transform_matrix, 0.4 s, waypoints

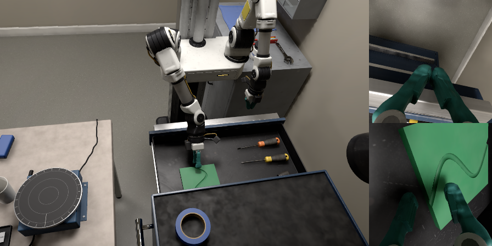R 566 -123 82, 63 0 -78, 78 0 63, 33. L 333 181 134, 7 0 -100, -1 100 0, 0. Camera 1100 -360 1050, -60 18 -78, 19 98 8
right matrix: 0.003 0.776 0.630 0.566 1.000 -0.002 -0.002 -0.123 0.000 0.630 -0.776 0.082; gripper: 0.033
left matrix: -0.998 -0.005 0.070 0.333 -0.005 1.000 0.003 0.181 -0.070 0.003 -0.998 0.134; gripper: 0.000

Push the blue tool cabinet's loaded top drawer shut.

right matrix: 0.001 0.724 0.689 0.526 1.000 -0.004 0.004 -0.122 0.006 0.689 -0.724 0.171
left matrix: -0.998 -0.005 0.070 0.332 -0.005 1.000 0.004 0.181 -0.070 0.003 -0.998 0.134
